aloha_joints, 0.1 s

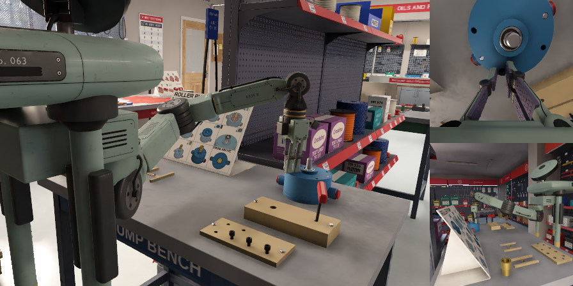R joints -26 105 75 82 -103 -106 153, 755 -160 98, 0 0 -100, -54 -84 0, 16. Torso joints 593. Base. Camera -161 -561 399, 78 58 -24, 61 -79 3
[-0.451, 1.834, 1.312, 1.425, -1.801, -1.853, 2.674, 0.13, 0.593, 0.000, 0.000, 0.000]

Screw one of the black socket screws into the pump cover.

[-0.449, 1.833, 1.312, 1.422, -1.800, -1.852, 2.674, 0.20, 0.593, 0.000, 0.000, 0.000]
